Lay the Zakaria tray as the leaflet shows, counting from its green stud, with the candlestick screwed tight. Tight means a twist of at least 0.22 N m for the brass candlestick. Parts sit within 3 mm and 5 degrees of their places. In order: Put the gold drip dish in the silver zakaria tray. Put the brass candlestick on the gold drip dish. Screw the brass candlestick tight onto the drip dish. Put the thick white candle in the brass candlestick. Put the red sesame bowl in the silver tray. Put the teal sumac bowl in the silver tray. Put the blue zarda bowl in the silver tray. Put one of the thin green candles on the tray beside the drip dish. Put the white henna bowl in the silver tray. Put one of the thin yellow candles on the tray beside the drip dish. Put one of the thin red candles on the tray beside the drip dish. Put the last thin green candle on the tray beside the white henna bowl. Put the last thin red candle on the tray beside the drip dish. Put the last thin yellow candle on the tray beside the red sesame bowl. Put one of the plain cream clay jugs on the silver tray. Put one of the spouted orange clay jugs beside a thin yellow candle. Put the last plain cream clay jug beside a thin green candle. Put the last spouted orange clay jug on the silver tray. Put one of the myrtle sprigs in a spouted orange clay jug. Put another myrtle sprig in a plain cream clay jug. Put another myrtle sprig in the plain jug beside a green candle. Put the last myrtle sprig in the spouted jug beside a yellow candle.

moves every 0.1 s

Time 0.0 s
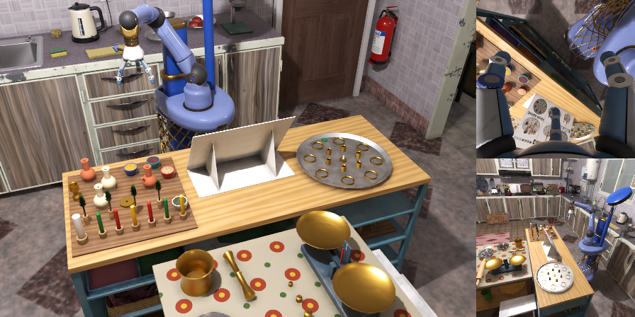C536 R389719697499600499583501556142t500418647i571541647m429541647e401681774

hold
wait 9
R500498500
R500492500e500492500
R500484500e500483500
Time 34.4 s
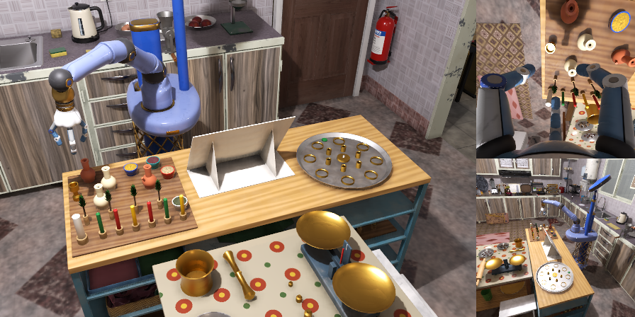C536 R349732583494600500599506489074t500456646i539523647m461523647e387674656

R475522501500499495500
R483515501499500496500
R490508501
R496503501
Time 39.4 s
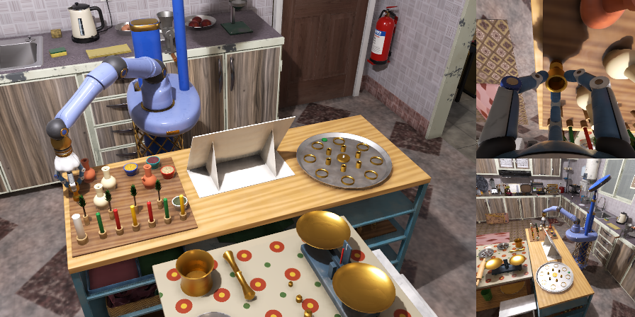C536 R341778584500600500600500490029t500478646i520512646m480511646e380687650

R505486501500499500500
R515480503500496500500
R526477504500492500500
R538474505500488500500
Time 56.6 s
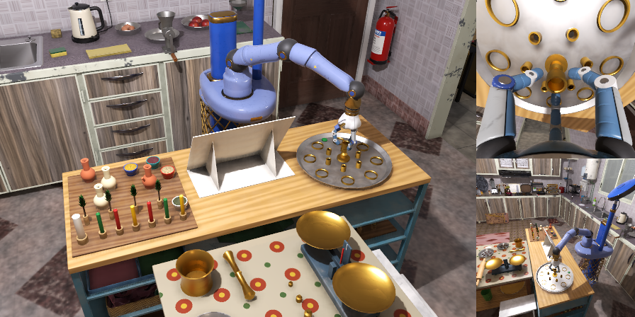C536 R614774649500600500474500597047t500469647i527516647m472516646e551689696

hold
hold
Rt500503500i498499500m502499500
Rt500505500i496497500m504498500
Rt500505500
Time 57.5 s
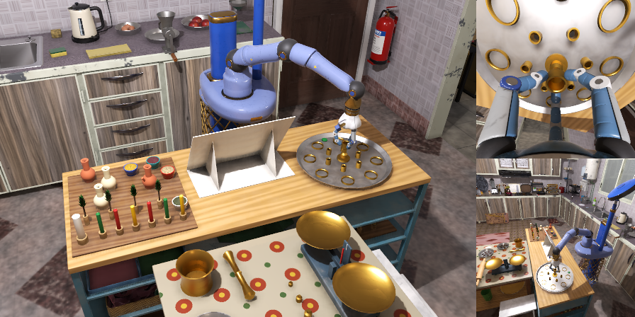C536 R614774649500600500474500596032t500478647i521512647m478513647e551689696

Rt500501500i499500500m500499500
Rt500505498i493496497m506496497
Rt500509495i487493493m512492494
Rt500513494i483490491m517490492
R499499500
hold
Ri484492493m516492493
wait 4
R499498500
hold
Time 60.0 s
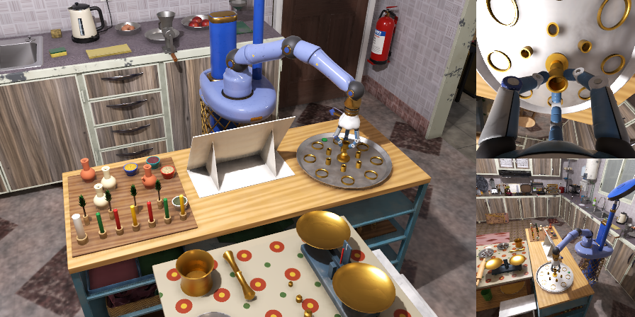C536 R613774649500600501599500513029t500480646i522510647m481513646e556688702

R500499499500552500500
R500498499499552500500
R500498498499553500500
R500498498499553500500i481495492m513490493
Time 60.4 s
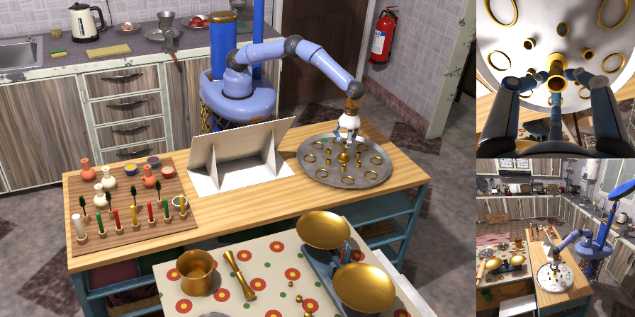C536 R614774649500600501580500439029t500479646i522510646m481513646e558688704

R500498498500552500500
R499498498500552500500e507503508
R499498497499553500500
R499498497499553500500
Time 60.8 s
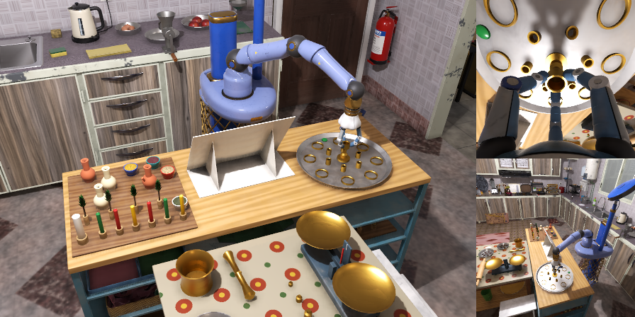C536 R614774649500600501513501401029t500479646i521510646m480511646e561689707

R499498498499552500500
R499499498499553500500
R498499498499552500500
R498498498500552500500
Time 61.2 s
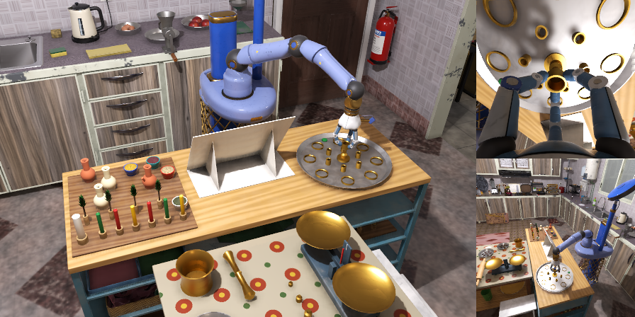C536 R614774649500600500439500421029t500479646i520510646m479511646e563690710

R498498498500552500500
R498498499500552500500m515493493
R498499499499552500500
R498499499500552501500
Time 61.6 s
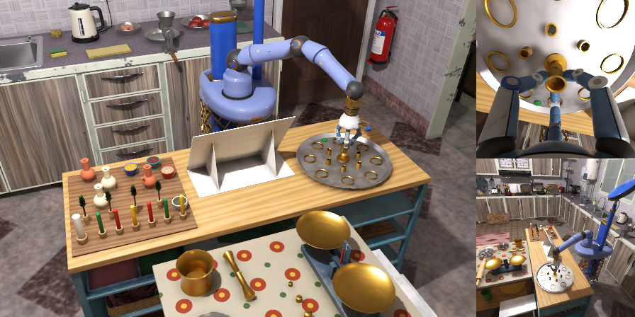C536 R614774649501600500401501487029t500479646i520510646m479511646e565692712

R498498499500552501500e506507506
R498498499500553500500
R497498500500552500500
R498499500500543501500
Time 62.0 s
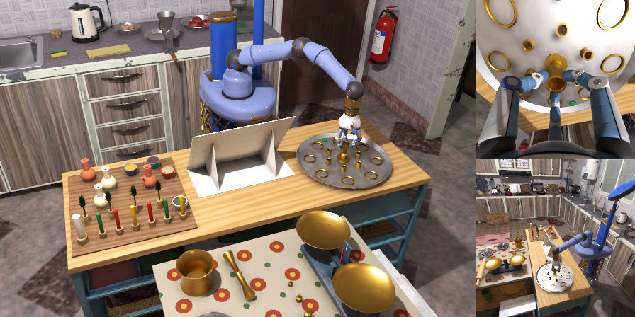C536 R614774649500600500419500559029t500479646i519511646m478511646e568694714

R498499500500533501500
R498498500500519500500i484494492m517494492
hold
hold
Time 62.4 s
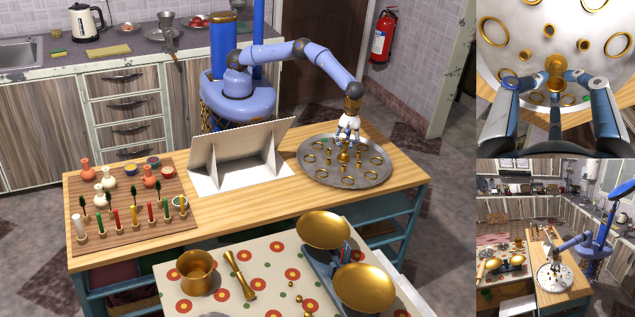C536 R614774648500600500436500577029t500479646i519511646m478511646e568695715

R499498502t500509496i488495494m513495494
R499498502500497501500t500503499i496498499m505498499
R499498502500495501500t500499500i500501500m499500500
R499498502500492500500t500499500i501501500m499501500
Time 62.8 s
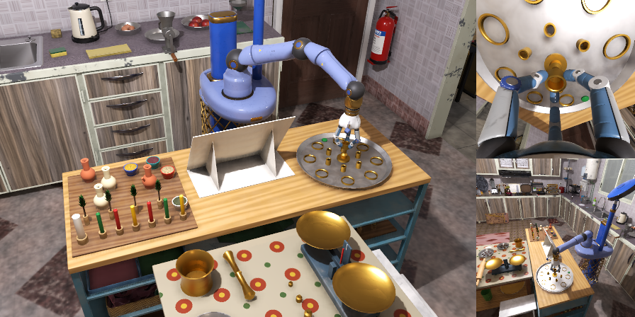C536 R614774649500600500433500574032t500477647i521511647m477511647e568695715

R499499502500486500500t500499500i501501500m499502500
R499500501500479500500t500499500i502501500m498502500
R499500500500468500500t500495499i505503500m495503500
R500500501500459500500t500493499i506504500m496503500
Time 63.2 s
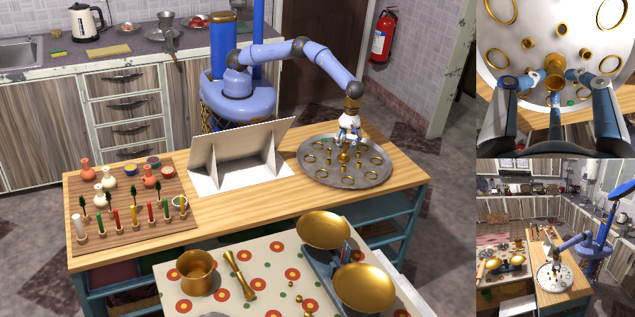C536 R614774649500600499409500543040t500472647i524513647m474514647e567693714

R500500500500452500500t500493499e497498498
R499499500500449500500t500497500
R500499500500447500500m500501500
R499499500500447500500
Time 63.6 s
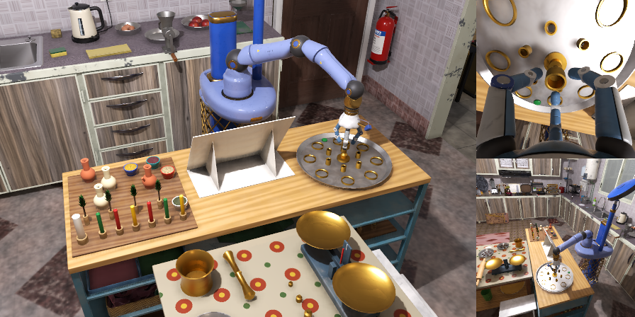C536 R614774649500600499405500468047t500468646i527516647m473515647e566692713

R499500500500446500500
R500500500500447500500
R500500500500447500500
R500500500500447500500
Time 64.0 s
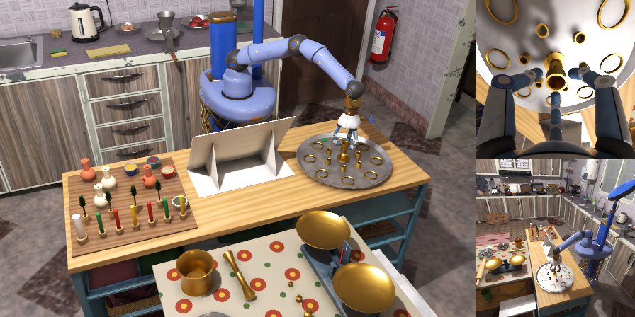C536 R614774649500600499458500409047t500468646i527516647m473516647e563689710

R500500500500447500500
R500499500500447500500
R499499500500447500500e497498495
R500500500500446500500
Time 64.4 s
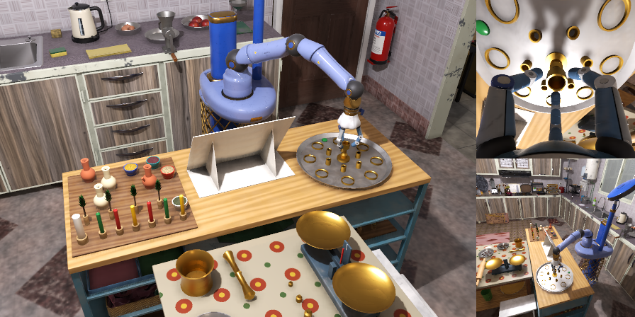C536 R613774649501600500536499407047t500468646i527516647m473516647e561688708

R500500500500447501500
R500500500500447501500
R500500500501447500500
R500499500501446500500
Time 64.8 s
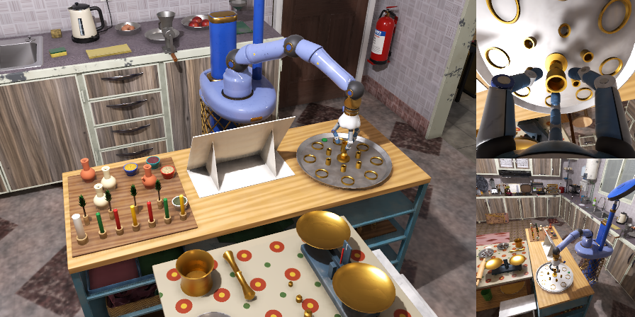C536 R614774649500600500588500452047t500468646i527516647m473516647e558688705

R499499500500447500500
R500500500500447500500
R500500500500447500500
R500500500500446500500
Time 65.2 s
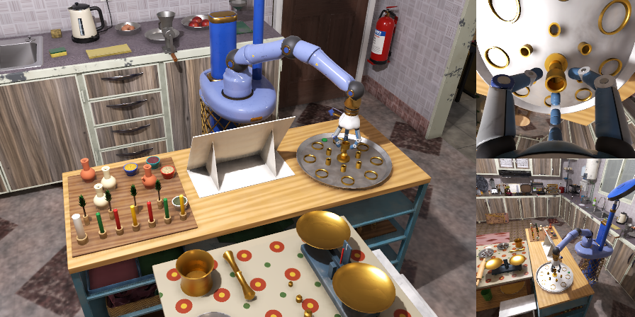C536 R613774649500600500592500540047t500468646i527516647m473516647e555688701

R500499500500446500500
R500499500500447500500
R500500501500447500500
R500500500500448500500
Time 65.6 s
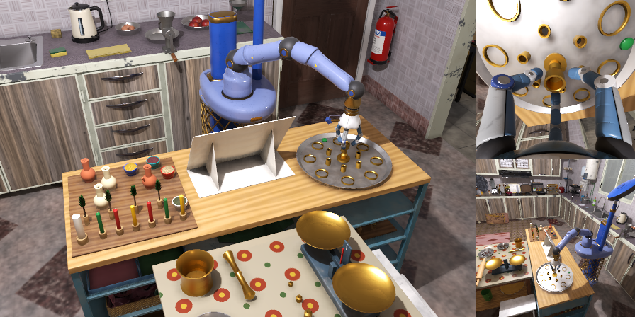C536 R614774649500600500535500594047t500468646i527516647m473516647e553688698

R500499500500455500500e498501497
R500500500500465500500
R500500501500480500500
R499500500500493500500
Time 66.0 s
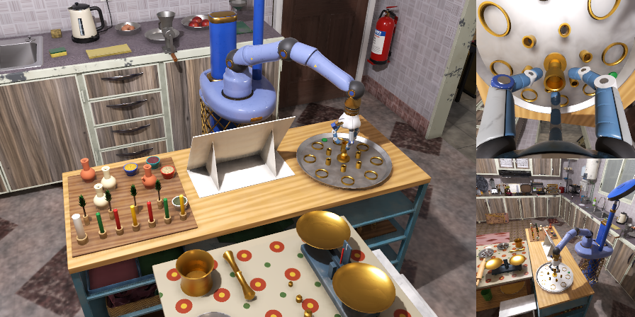C536 R614774649500600500493500600047t500468646i527516647m473516647e552688697

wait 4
R500500500
hold
hold
R500500500t500504500i496497500m504497500
hold
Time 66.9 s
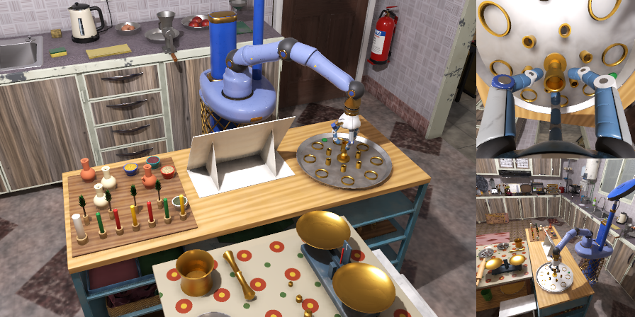C536 R614774649500600500493500600043t500470646i526515647m474515647e552688697

Rt500504500i495497500m504497500
Rt500504500i495497500m505498500
Rt500504500i495498500m505498500
Rt500504500i495498500m505498500
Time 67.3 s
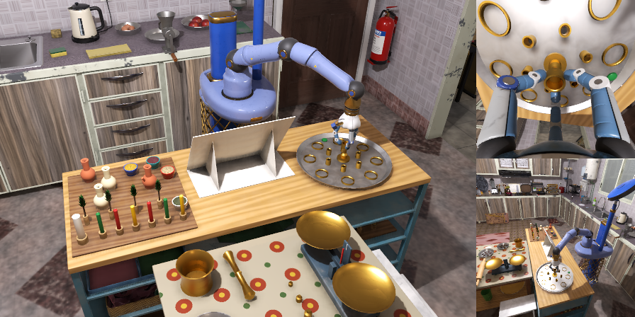C536 R614774649500600500493500600033t500475647i520512647m479512647e552688697

Rt500502501i495497500m500500499
Rt500503499i495497498m505497498
Rt500508497i489494495m512493495
Rt500509496i488493494m514492494
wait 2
R500500500500509500500
R500500500500521500500
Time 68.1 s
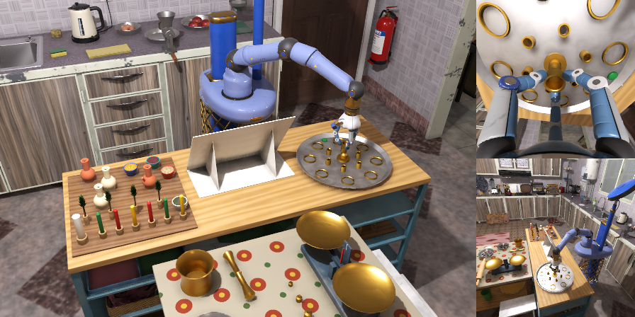C536 R614774649500600500498500600030t500476646i519510647m480512647e552688697

R500499500500532500500
R500499500500541500500
R499500500500548500500t500509496i486494493m513492494
R499500500500553500500t500511495i484493492m515491493
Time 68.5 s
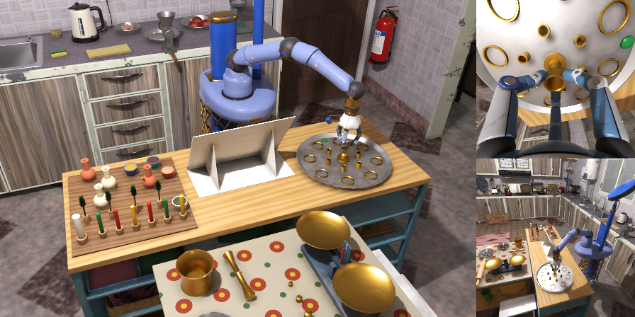C536 R614774649500600500554500584030t500476646i519510647m480512647e554688699

R499499500500554500500t500512495i483492491m517490492
R499499500500555500500
R499499500500555500500
R499499500500554500500
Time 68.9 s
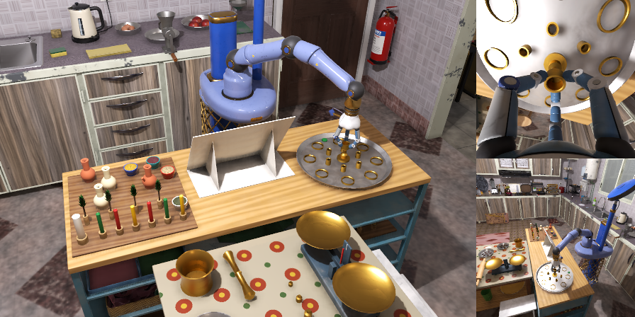C536 R614774649500600500598499518029t500477646i519511647m480512647e556688702

R499499500500554500500
R499499500500555500500
R499499500500554500500
R499499500500554500500
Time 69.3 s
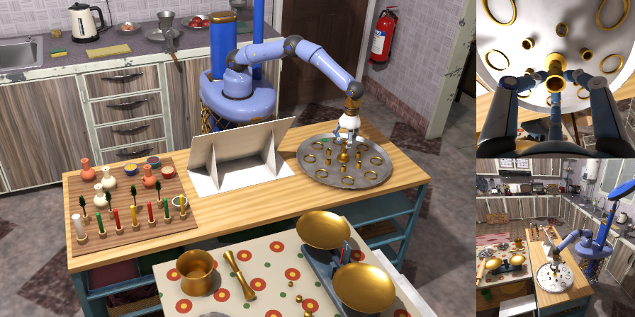C536 R614774649501600500580499440029t500477646i519511647m480512647e558688705

R498499500500554500500e508501510
R498499501500555500500
R499499501500555500500
R499499501501554500500
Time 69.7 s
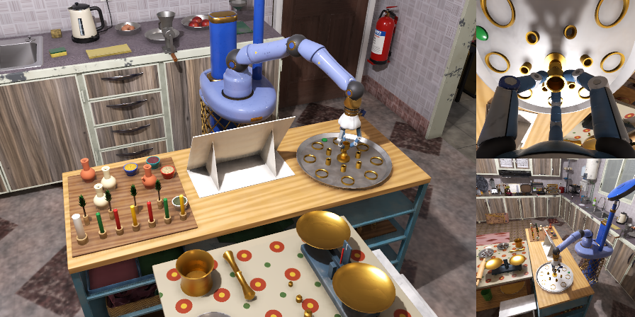C536 R614774649501600500511499401029t500477646i520511647m481512647e561689708

R499499501501554500500t500510496i481493491
R499499501500555500500
R499499501500554500500
R499499501500554500500
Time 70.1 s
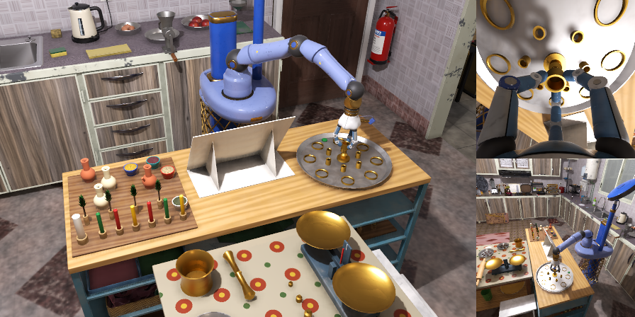C536 R614774649501600500435500424029t500477646i520511647m481512647e564690711

R499499501500554500500
R499499501500555500500
R499499501500555500500
R500499501500554500500e507507507
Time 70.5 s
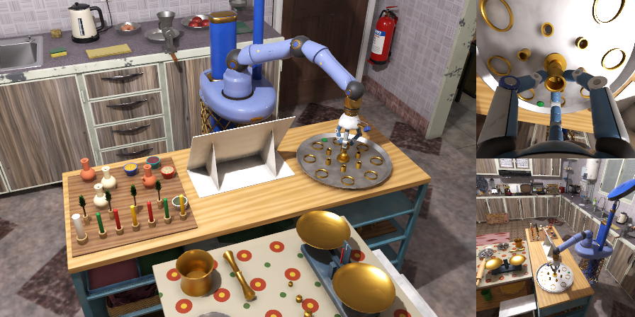C536 R614774649500600499400500495029t500477646i520511647m480512647e566692713

R500499501500555500500
R500499501500554500500
R500499501500545500500
R500499501500534500500
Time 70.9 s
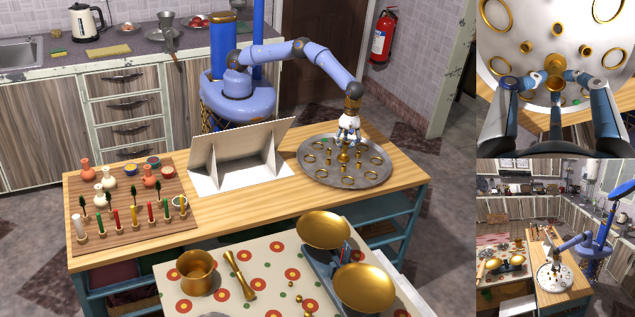C536 R614774649500600499425500566029t500477646i519511647m480512647e568695715

R500499500500519500500
R500499500500507500500t500509496i483495492m513491493
Rt500507497i486497494m511493495
hold
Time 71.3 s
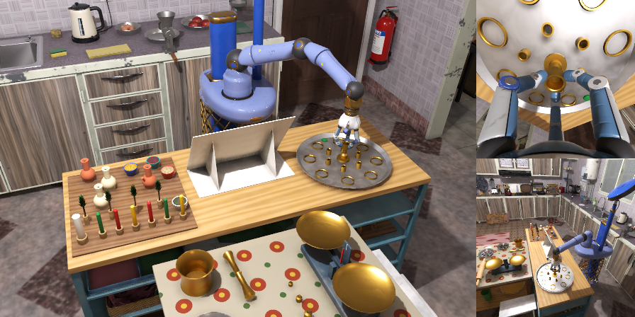C536 R614775649500600500437500578030t500477646i519511646m480511647e569695715

Rt500505498i490497496m509495496
R500499501500499500500t500502500i496499499m503498499
R501499501501498500500t500499500i501500500m500501500
R501499501501496500500t500499500m499501500
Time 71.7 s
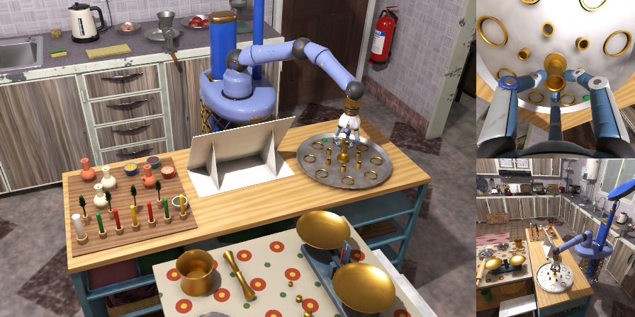C536 R614774649500600500436500577032t500476647i520512647m479512647e568695715

R500499500500493500500t500498500i501501500m499501500
R499500500500486500500t500498500i501501500m498501500
R499500500500478500500t500495500i505503499m495503500
R500500500500468500500t500494500i506503499m495503500
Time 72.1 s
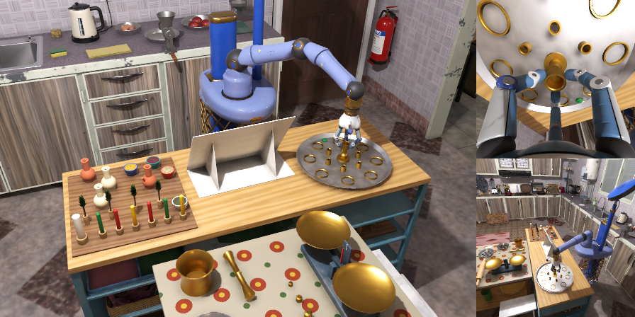C536 R614774649500600500421499562037t500473646i523513647m477513647e568695714

R500499500500459500500t500496500
R499499500500451500500e498496498
R499500500500446500500
R500500500500445500500
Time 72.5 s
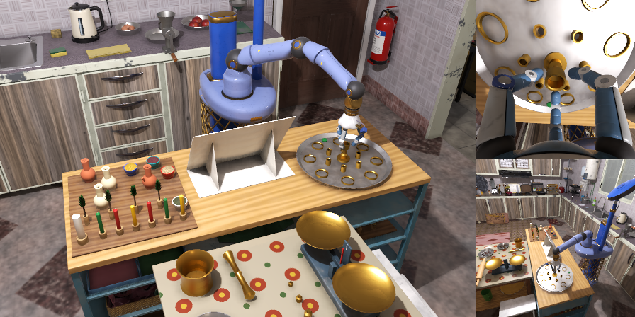C536 R614774649499600500400499496047t500469647i528516646m473516647e567693713

R500500499500446500500
R500499500500446500500
R500500501500445500500
R500500500500445500500
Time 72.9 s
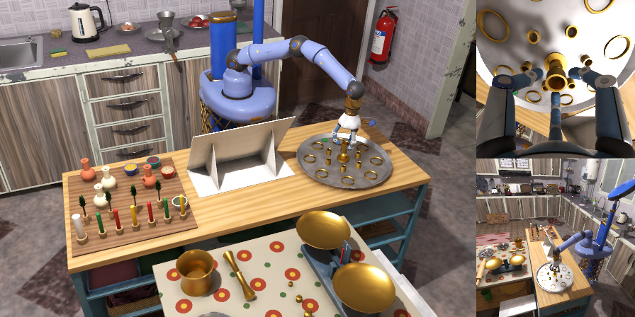C536 R614774649499600499434499424047t500469647i528516646m473516647e564691711

R500499500501444500500
R499499500501445500500
R500500500500445500500e495497496
R500500500500445500500
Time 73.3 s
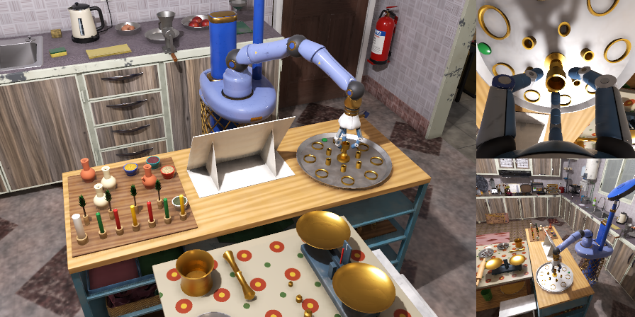C536 R614774649500600499512499401047t500469647i528516646m473516647e562689708

R500500500500445500500
R499499500501445500500
R499499500501446500500
R500500500500445500500
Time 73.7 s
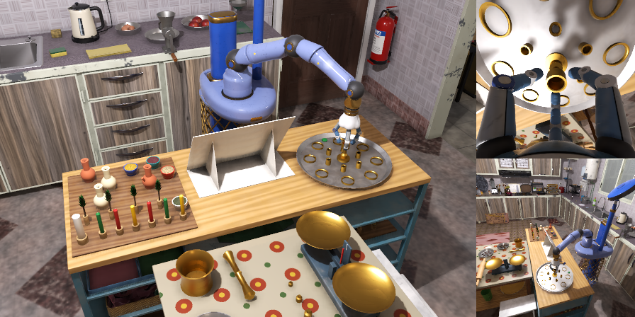C536 R614774649500600500581500442047t500469647i528516646m473516647e559688705

R500500500500445500500
R500500500500445500500
R500500500500445500500
R500500500500445500500e496500496
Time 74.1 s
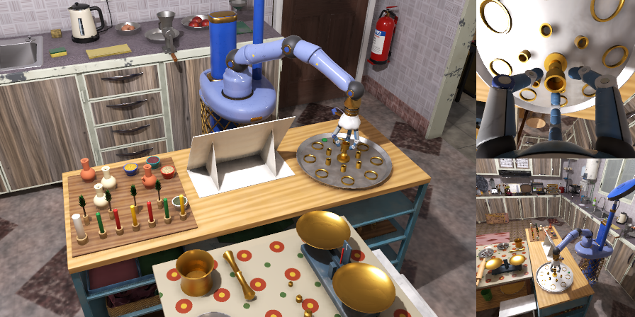C536 R614774649500600500598500521047t500469647i528516646m473516647e556688702

R500499500500445500500
R500499501500445500500
R500500500500447500500
R500500500500454500500
